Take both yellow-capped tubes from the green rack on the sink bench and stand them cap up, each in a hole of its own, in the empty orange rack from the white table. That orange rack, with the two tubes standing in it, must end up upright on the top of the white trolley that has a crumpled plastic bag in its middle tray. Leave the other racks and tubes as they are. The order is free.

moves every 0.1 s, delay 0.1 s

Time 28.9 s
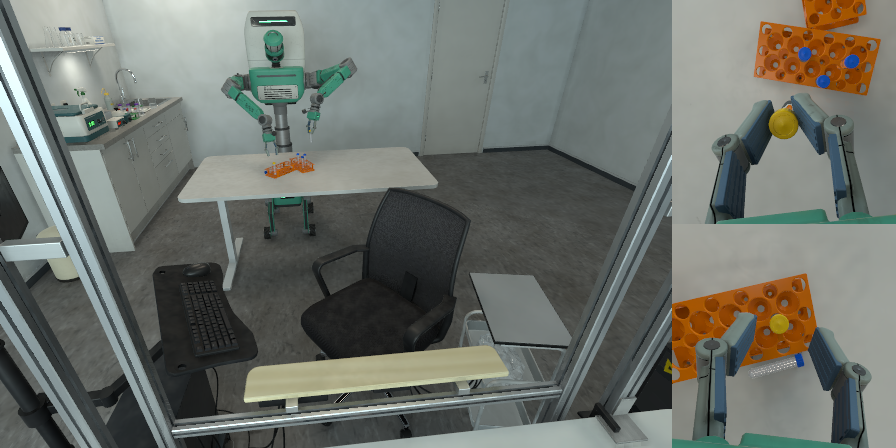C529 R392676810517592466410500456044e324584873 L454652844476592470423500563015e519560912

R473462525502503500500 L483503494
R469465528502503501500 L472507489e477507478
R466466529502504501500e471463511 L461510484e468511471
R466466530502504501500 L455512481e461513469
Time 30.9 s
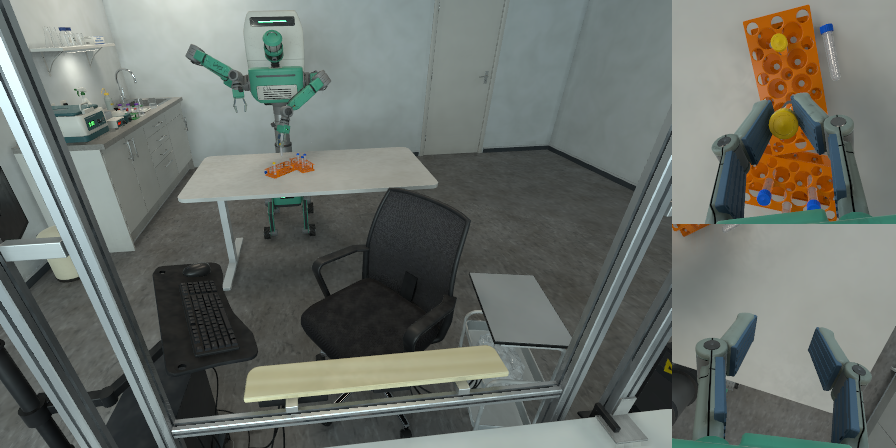C529 R339618858509595470403501474044e265534910 L405668823477592470423501563015e475576886

hold
hold
R502498502 L502498501
L503498501
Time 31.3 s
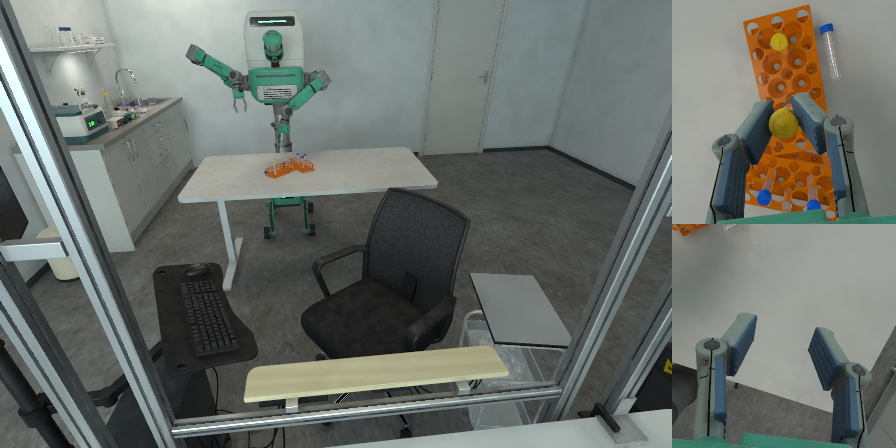C529 R339618858508595470403500474044e265534910 L405668823477592470423501563015e475576886

R502498501
L501499502
hold
L500500502
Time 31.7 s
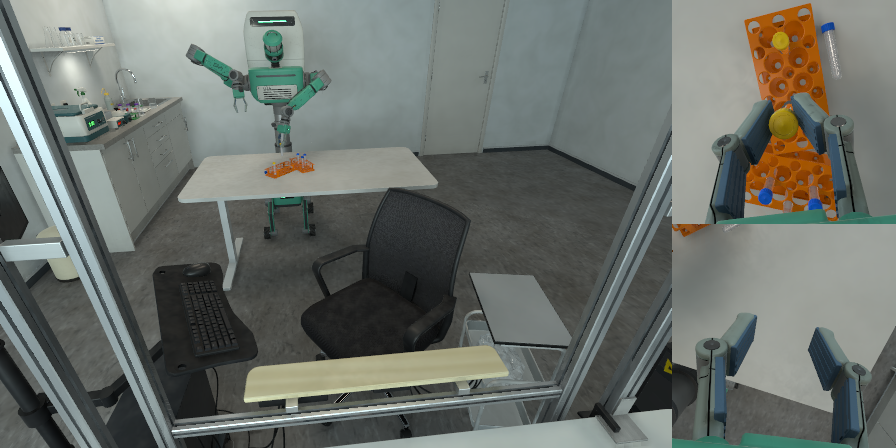C529 R340618858508595470403500474044e265534910 L405668822477592470423501563015e476576886

L500509501
L499519499
L498526499500499500500
L498526500
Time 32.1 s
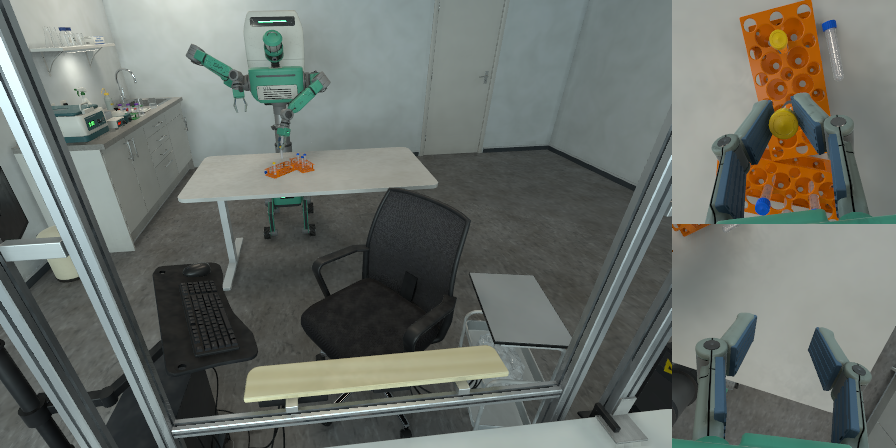C529 R340618858508595470403500474044e265534910 L405674822477592470423501563015e474579886

L499523501500500500500
L501518501
L501513502e497516499
L501511502e499516500
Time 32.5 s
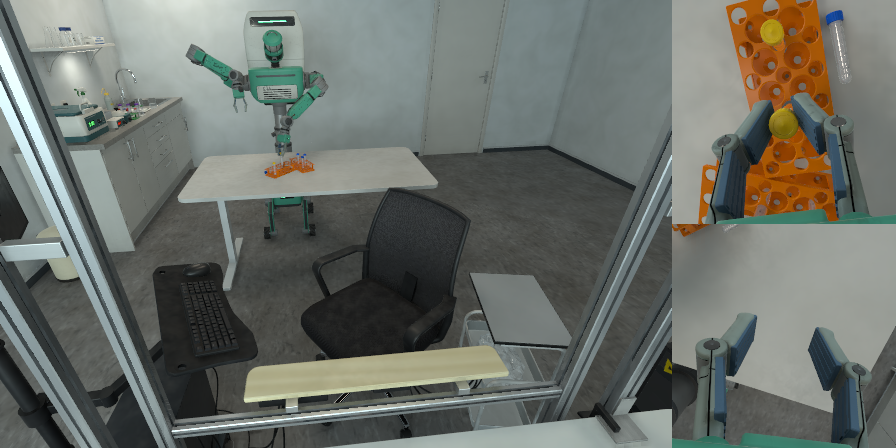C529 R340618858508595470403500474044e265534910 L404683822477593470423501563015e470586885

L501515502e496516500
L501517501e494517500
L501519502
L501516501
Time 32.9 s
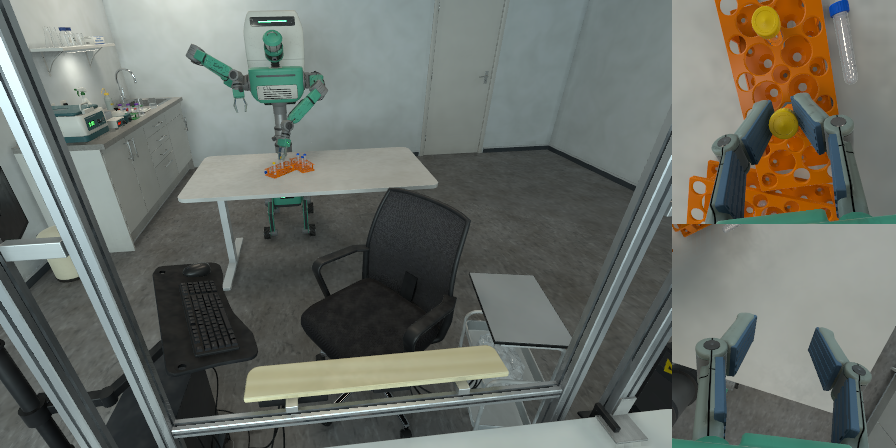C529 R340618858509595470403500474044e265534910 L404691822477593470423501563015e469591885

L501508501
hold
L501498502
hold
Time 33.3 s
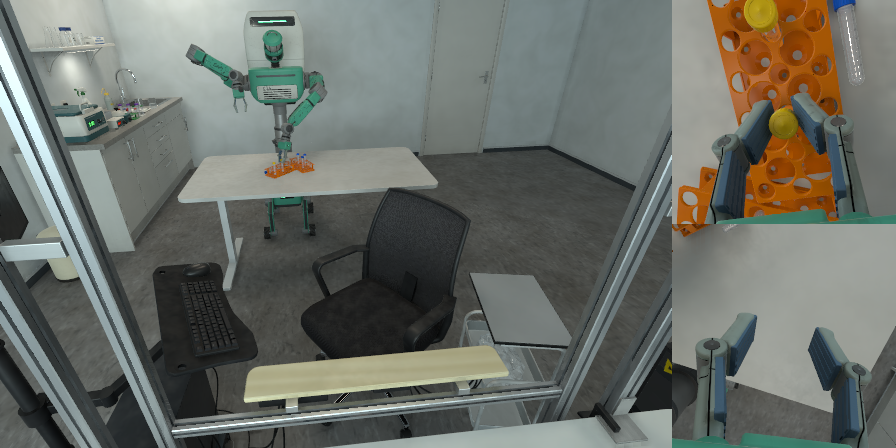C529 R340618858508595470403500474044e265534910 L404695822477593470422501563015e468595885

L501499502500500500540
L501498502500500500540
L501498501500500500540
L501498501500500500540
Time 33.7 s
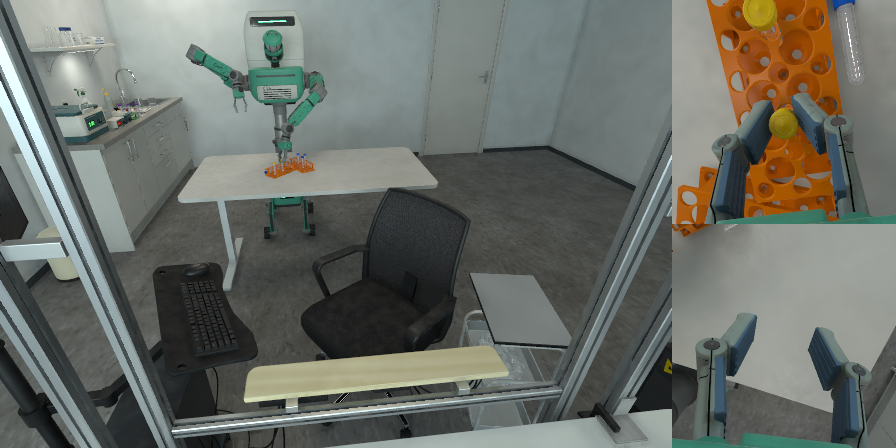C529 R340618858508595470403500474044e265534910 L404695822477593470422501563015e468595885

L500499502500500500540
L500498502500500500540
L501498502500500500540
L501498501500500500540
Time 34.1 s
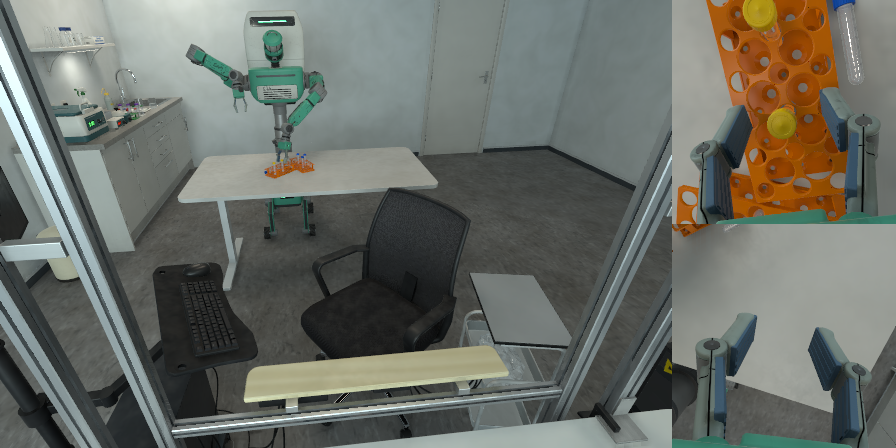C529 R340618858508595470403500474044e265534910 L404695822477593470422501563055e468595885

L501498501500500500540
L501498502500500500540
L501498502500500500519
hold
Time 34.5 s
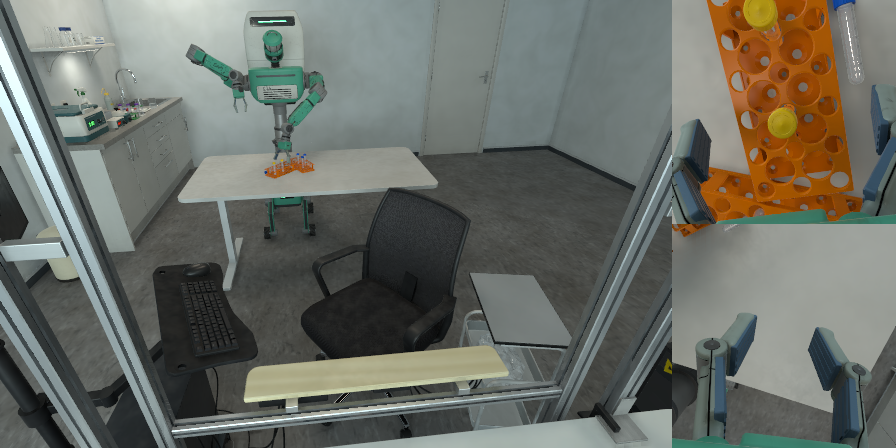C529 R340618858508595470403500474044e265534910 L404695822477593470422501563116e468595885

L500500501
L499506499
L497512497
L496517495500500501500
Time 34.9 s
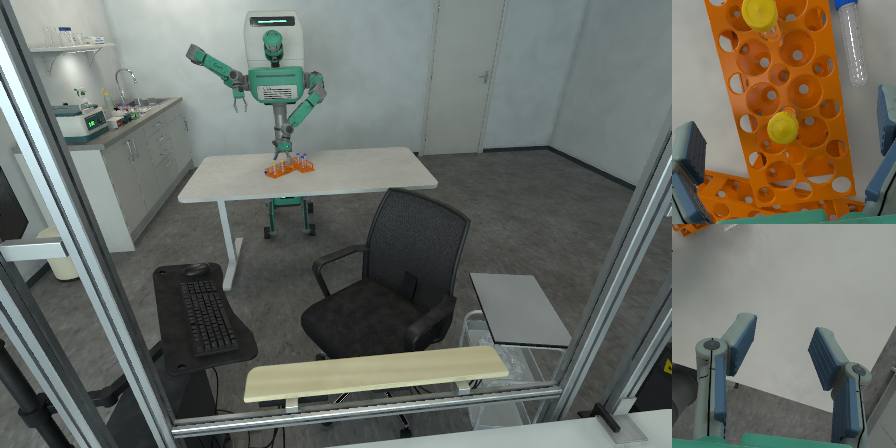C529 R340618858508595470403500474044e265534910 L404697821477593471422501563116e467596885

L496519494
L496515495
L497510497500500500492
L500505499
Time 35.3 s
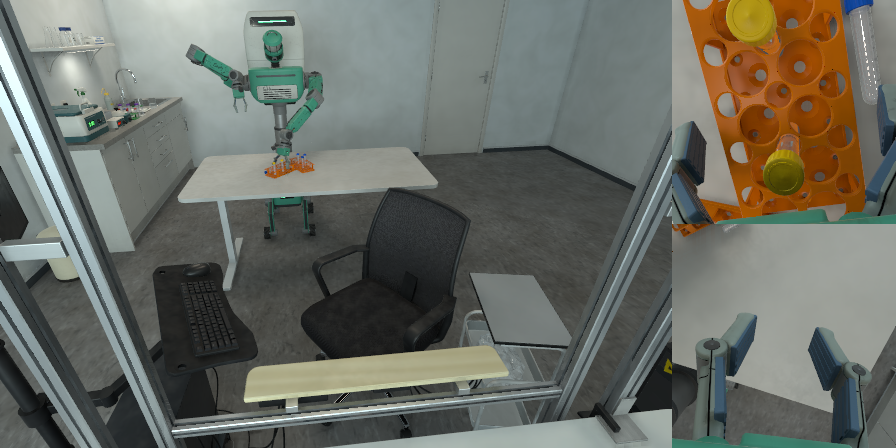C529 R340618858508595470403500474044e265534910 L402704818477593471422500563116e462605886

L501503501
hold
hold
L501498502500500500460
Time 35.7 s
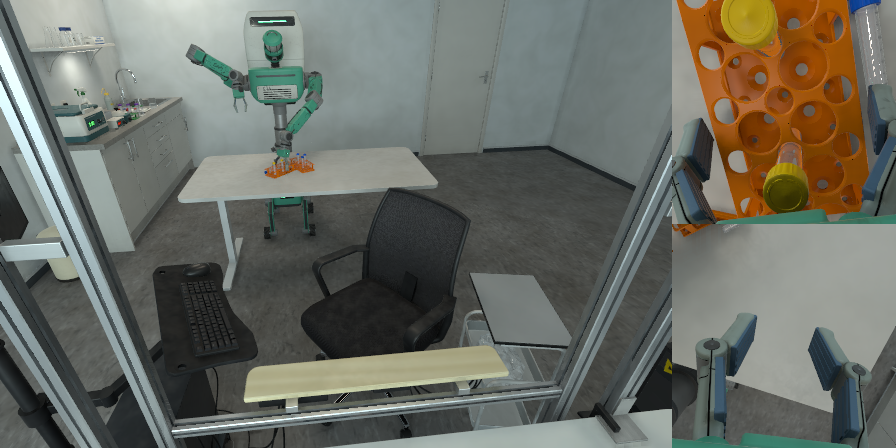C529 R340618858508595470403500474044e265534910 L401706818477593471423500563108e461608887

L501498502500500500460
L501498502500500500460
L500498502500500501490
L501496502500500501490
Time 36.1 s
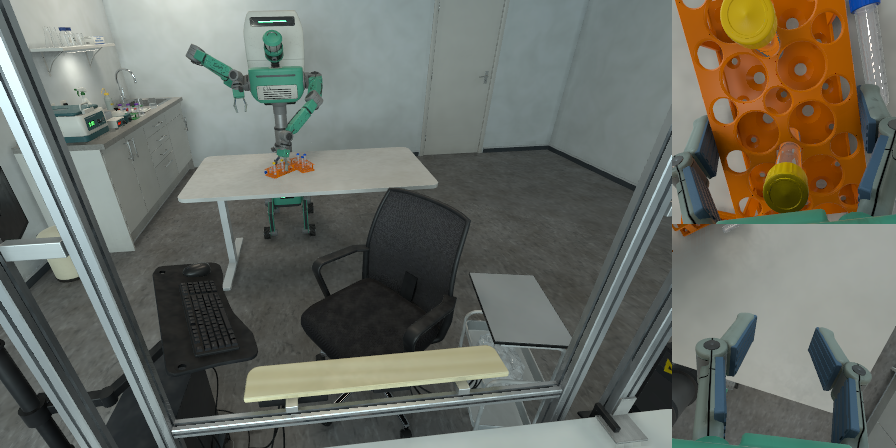C529 R340618858508595470403500474044e265534910 L401706818477593471423500563097e461608887

L501487502500500500490
L501476501
R501498502 L500464501e509478497
L500457502e512476497
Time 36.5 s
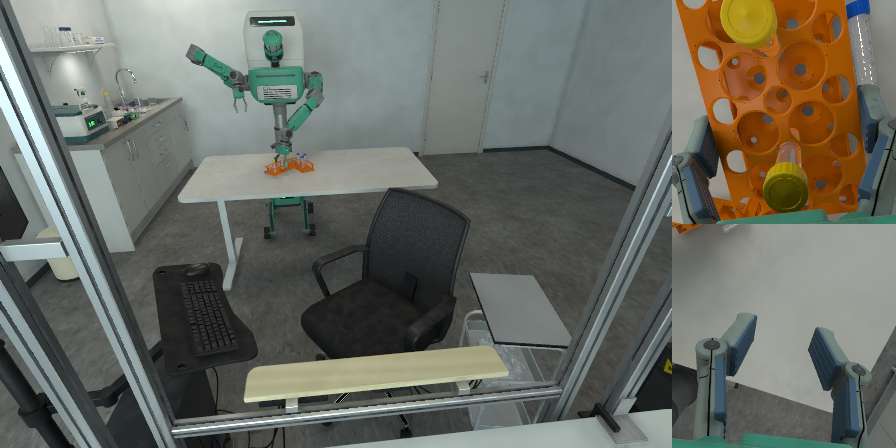C529 R340618858508595470403500474044e265534910 L401700818477593471423500563097e462603886

L501454501
L501455502
L504458504
L509461507500499500500
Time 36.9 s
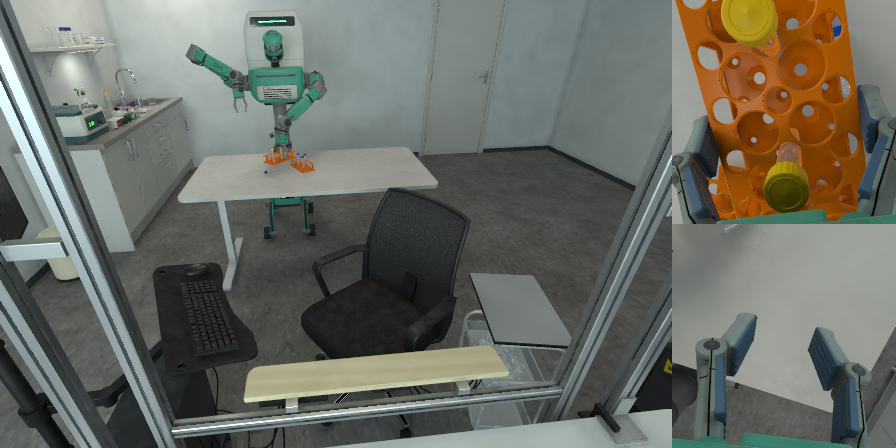C529 R340618858509595470403500474044e265534910 L401681818477593471423500563097e468590885

L518466513500495500500
L527471520500490500500e525469507
L535476525500488500500
L539479528500487500500
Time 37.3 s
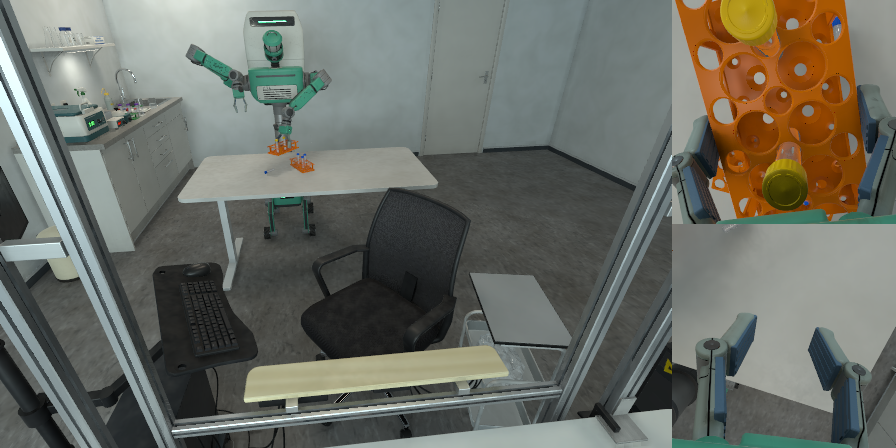C529 R340618858509595470403501474044e265534910 L410668824480593468417500555097e476575887

L540480529501487500500
L540480530501487500500e530474517
L541480530501487500500e532478519
L541481530501487500500e531479521
